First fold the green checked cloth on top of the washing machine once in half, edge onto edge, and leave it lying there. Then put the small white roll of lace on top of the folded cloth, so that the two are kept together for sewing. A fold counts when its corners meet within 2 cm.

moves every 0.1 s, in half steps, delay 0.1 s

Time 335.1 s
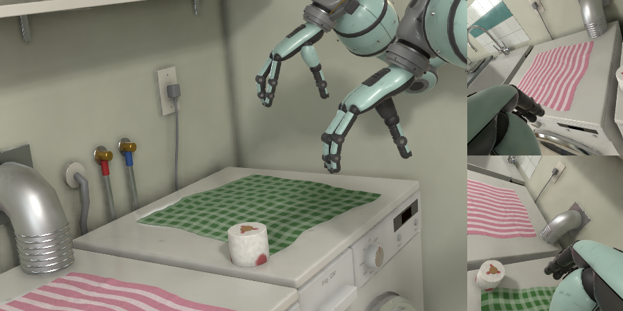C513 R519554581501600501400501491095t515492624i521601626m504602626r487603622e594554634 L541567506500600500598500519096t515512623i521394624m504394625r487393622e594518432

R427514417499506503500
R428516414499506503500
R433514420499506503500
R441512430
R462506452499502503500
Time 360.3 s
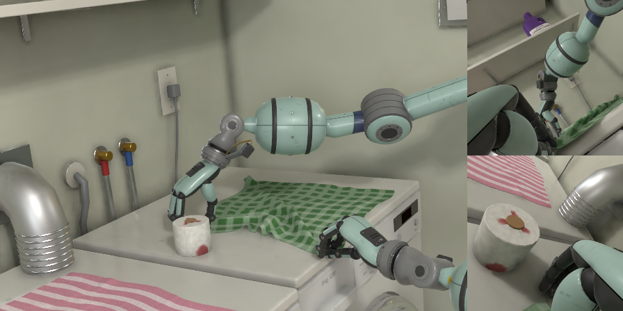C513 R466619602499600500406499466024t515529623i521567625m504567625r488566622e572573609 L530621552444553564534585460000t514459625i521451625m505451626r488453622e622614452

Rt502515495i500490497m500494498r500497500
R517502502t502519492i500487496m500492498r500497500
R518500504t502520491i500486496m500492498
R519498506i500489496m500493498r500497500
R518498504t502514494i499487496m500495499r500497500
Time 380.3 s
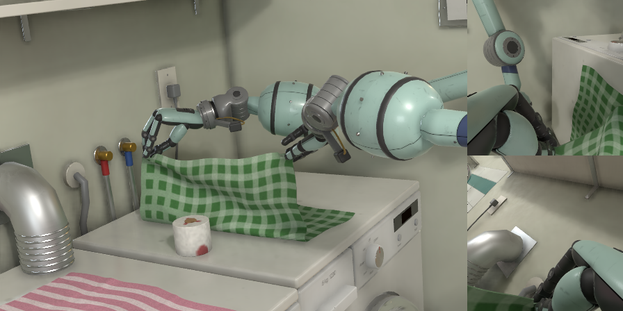C513 R443582625433574492428433481000t514541624i522550626m505542622r488547622e574569618 L517578566435555553435497424000t514458625i521450625m507451626r488453622e585552462

hold
R514496497
hold
hold
hold
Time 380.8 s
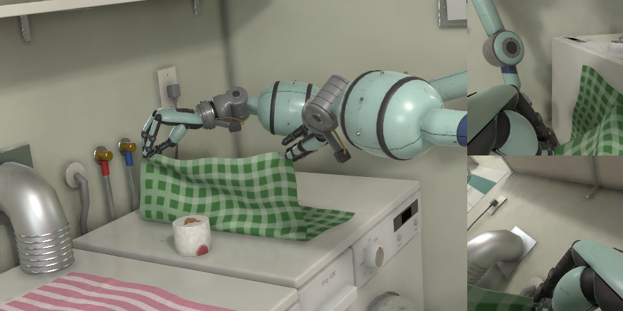C513 R443582625433574492429433481000t514541624i522550626m505542622r488547622e574569617 L517578566435555553435497424000t514458625i521450625m507451626r488453622e585552462

hold
R517494498
hold
hold
hold
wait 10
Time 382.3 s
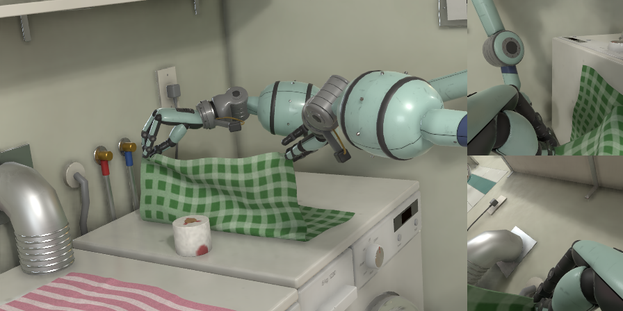C513 R443582625433574492428433481000t514541624i522550626m505542622r488547622e574569617 L517578566435555553435497424000t514458625i521450625m507451626r488453622e585552462

hold
hold
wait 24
L507496501
R517490498 L510480506e498494517
R517484498 L512464514e497472520
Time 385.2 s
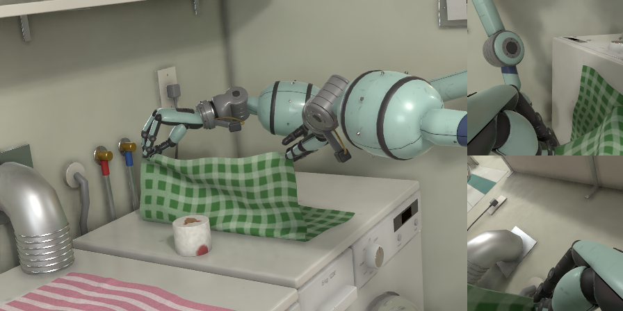C513 R443582625433574492428433481000t514541624i522550626m505542622r488547622e574569617 L517577566435555553436497424000t514458625i521450625m507451626r488453622e585552462

R518480499 L514450517
R518482499 L511452512
R514488497 L502476499
R511500492 L493508483
R509508488500500500500 L488540474
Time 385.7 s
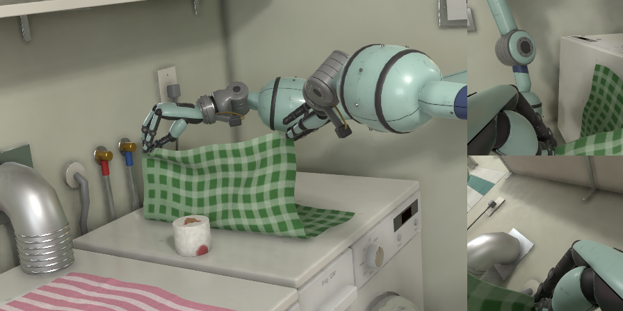C513 R443579625433574492428433481000t514541624i522550626m505542622r488547622e574569618 L518569569435555553435497424000t514458625i521450625m507451626r488453622e585544464

R510512490 L487556473
R515506494 L495542482
hold
L507498501
hold
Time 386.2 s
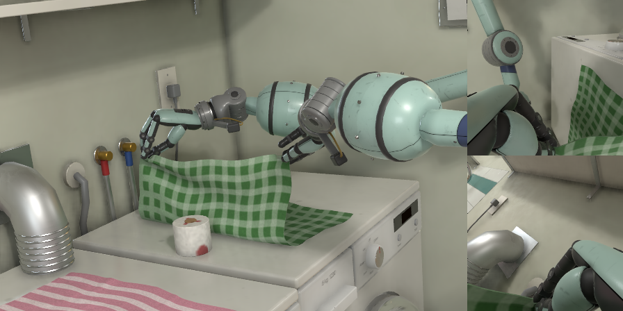C513 R443582624433574492428433481000t514541624i522550626m505542622r488547622e573568616 L516578564435555553435497424000t514458625i521450625m507451626r488453622e585551461

hold
hold
hold
R519496497 L504496500
hold
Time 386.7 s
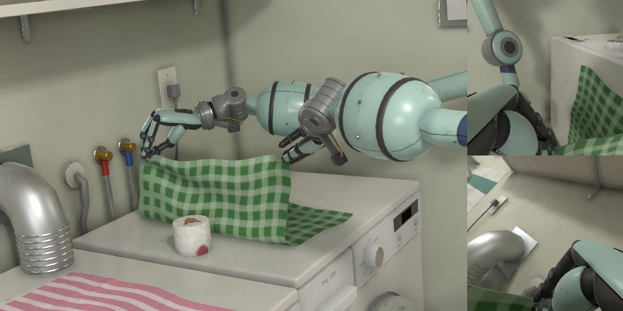C513 R443582624433574492428433481000t514541624i522550626m505542622r488547622e573568616 L516578564435555553436497424000t514458625i521450625m507451626r488453622e585551461

hold
hold
hold
hold
hold
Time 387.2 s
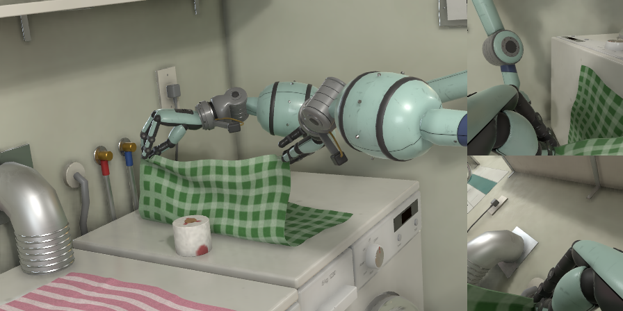C513 R443582624433574492428433481000t514541624i522550626m505542622r488547622e573569617 L516578564435555553436497424000t514458625i521450625m507451626r488453622e585551461

hold
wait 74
R518496499 L507498501
R525498512500502500500 L513506511
R534502525499504498500 L519514522
R542508539 L531520536
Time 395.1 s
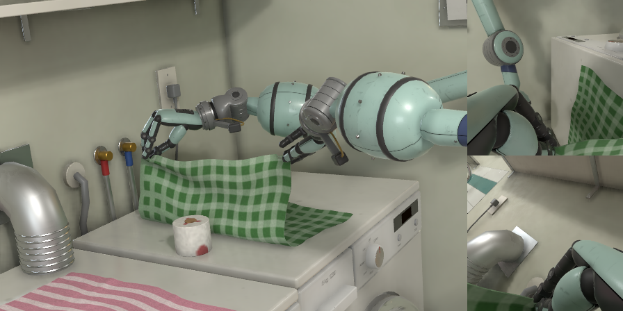C513 R443582625433574492428433481000t514541624i522550626m505542622r488547622e574570618 L516579565435554553436497424000t514458625i521450625m507451626r488453622e585552462

R547516545497502499500 L538522545
R550532550497502499500 L544536551
R551546552499502498500 L546550555
R548556551499502498500 L546560555e505536538
R548560554497504499500 L546564555e505538543
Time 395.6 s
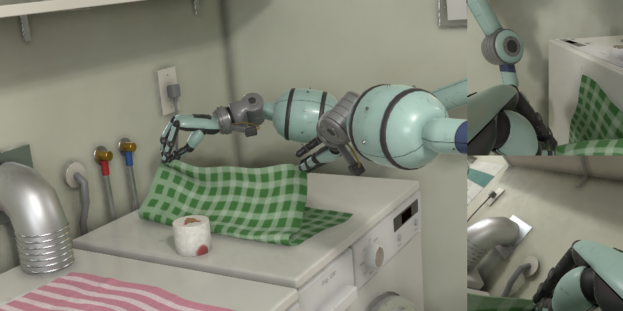C513 R453590637434575493427434483000t514541624i522550626m505542622r488547622e582578627 L525588577435555553436497424000t514458625i521450625m507451626r488453622e585555467

R548562551 L548564554e508542544
R548562551498502496500 L548564554e511544544
R547556547498502496500 L543556549e512550546
R543550540 L541554546e517562543
R538544536 L537546539e518562538
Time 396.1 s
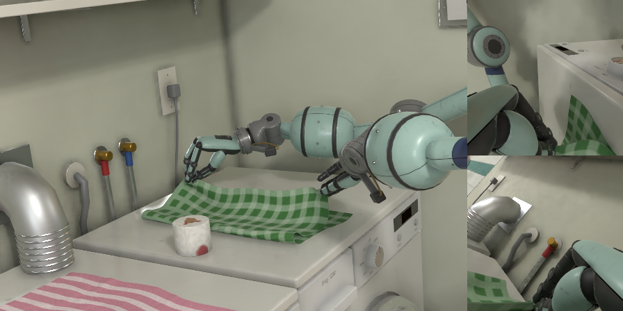C513 R463606651435576493425435485000t514541624i522550626m505542622r488547622e590585631 L535605591435555553435497424000t515458625i521450625m507451626r488453622e586561477

R534534529 L534538534501500502500e520560532
R531526524 L531530527e519550526
R528516519 L525522521
R522506511 L516510509
hold
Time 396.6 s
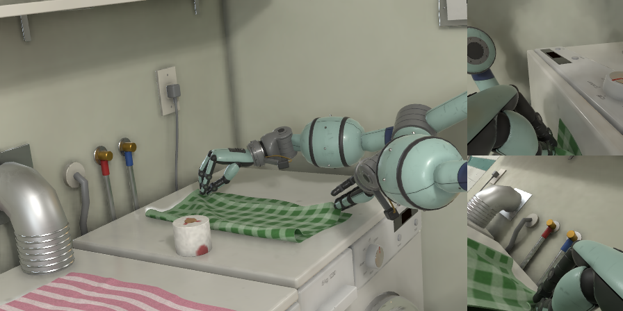C513 R469615659436576493425435486000t514541624i522550626m505542622r488547622e593588633 L542615599435554553435498424000t515458625i521450625m507451626r488453622e589571484

hold
hold
hold
hold
R508494498
hold
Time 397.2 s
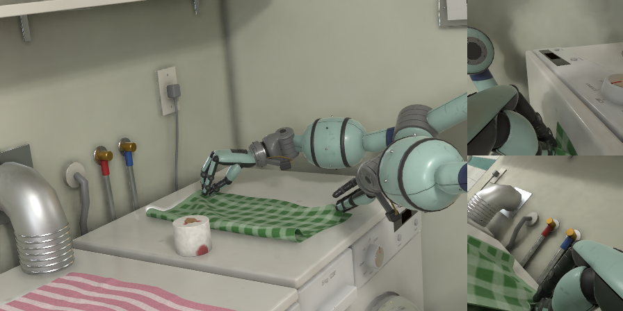C513 R470616659436576493425435486000t514541624i522550626m505542622r488547622e593588633 L543616600435554553435498424000t514458625i521450625m507451626r488453622e590571484

R508496498
hold
hold
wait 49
R514496504 L511498503
R519496510 L514500508e511528512
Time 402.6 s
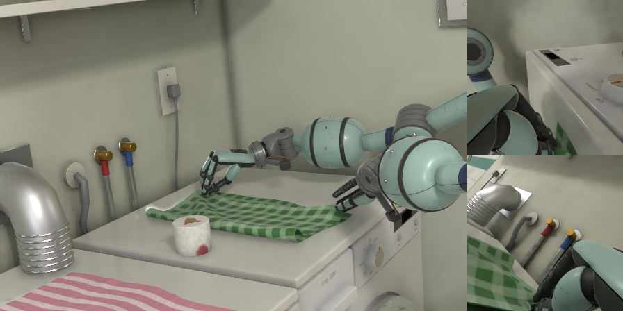C513 R470616659436576493425435486000t514541624i522550626m505542622r488547622e593588633 L543616600435554553435498424000t514458624i521451625m506451626r488453622e589571484

R525496516 L517502511e512532514
R526496518 L517502511e512530514
R524496519 L517502511
R521496514 L514500508
R517498507 L511498503
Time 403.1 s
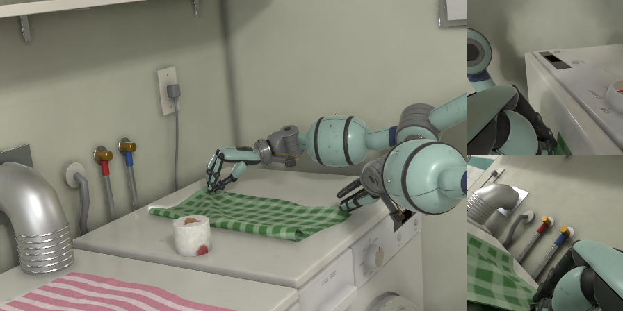C513 R474616664436576493425435486000t514541624i522550626m505542622r488547622e595588635 L545618603435554553435498424000t514458624i521451625m506451626r488453622e591574486

hold
R508496498
L506496499
hold
hold
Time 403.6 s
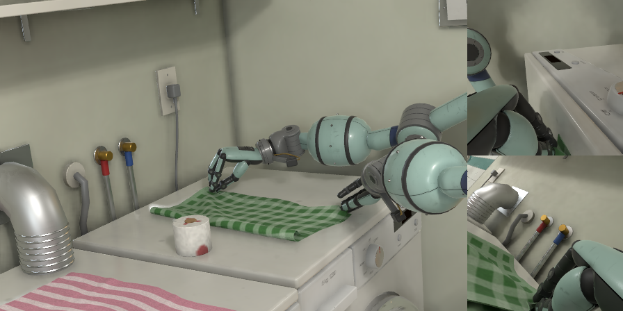C513 R474616665436576493425435486000t514541624i522550626m505542622r488547622e596588636 L546618603435554553435498424000t514458624i521451625m506451625r488453622e591574486

hold
R508496498500502500500
hold
hold
hold
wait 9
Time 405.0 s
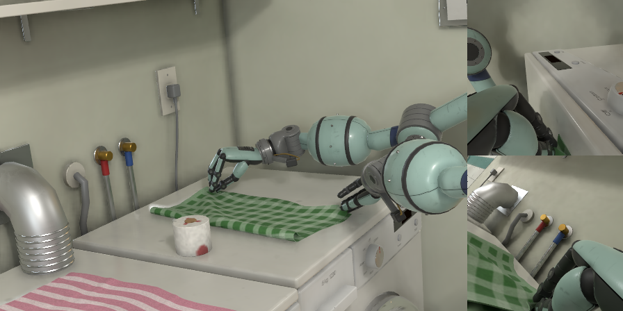C513 R474616665436576493425435486000t514541624i522550626m505542622r488547622e596588636 L546618603435554553435498424000t514458624i521451625m506451625r488453622e591574486

R514496504
R519496510
R521494514
R519494514
R516496507
hold
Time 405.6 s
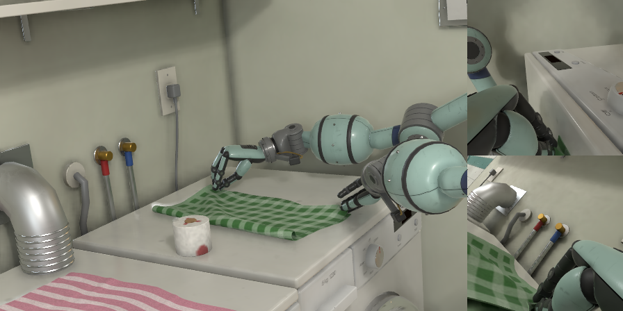C513 R476616668436576493425435486000t514541624i522550626m505542622r488547622e598588637 L546618603435554553435498424000t514458624i521451625m506451625r488453622e591574486

hold
R508496498
hold
Rt505532483i497478489m500496498r500501500 Lt505466481i497521489m499510494r500499500
Rt503518491i498490495m500505500r499507500 Lt503482491i499509495m498501497r499493500
Rt501498498i499508500m499516502r500513501 Lt501503498i500491501m498489500r499482502
Rt500487501i500514500m499519503r500514500 Lt500515500i500483501m497483500r500482500
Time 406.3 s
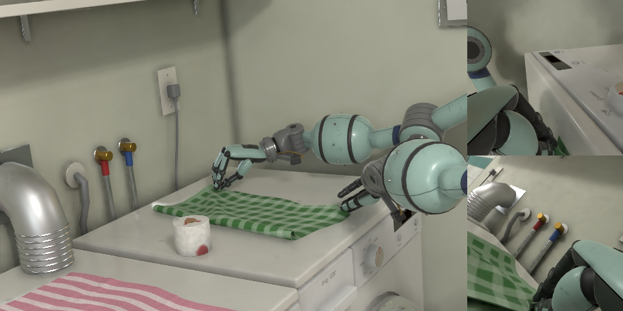C513 R477616668436576493425435486000t515541624i522551626m506543623r487548622e598588637 L546618603435554553435498424000t515458624i522450625m507451625r487451622e591574486

Rt500484501i499514499m500516503r501508499 Lt501517501i499483500m498483501
Rt500486502i500510499m499512502r500508499 Lt500515501i499488499
Rt500495501i500503500 Lt500505500i499496499m500497500
Rt500497501 Li499500500
R509498500m500501500 L516490500
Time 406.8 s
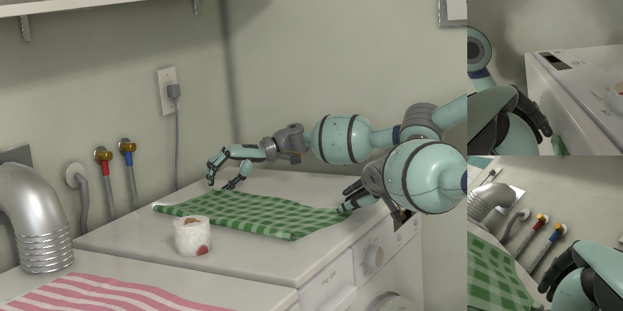C513 R477616668436576493425435486021t515529624i521567625m504564625r487564621e598588637 L546618603435554553435498424027t515474624i521432625m504432625r487433622e591574486

R515496506 L538474502i500501500m500501500e503512489
R520494512t500497501 L558456493e502522471
R525490516t500497501 L566446466e499518444
R524482519499500498500 L560442435499498498500
R520470516501500493500t500497500 L543448412500498496500
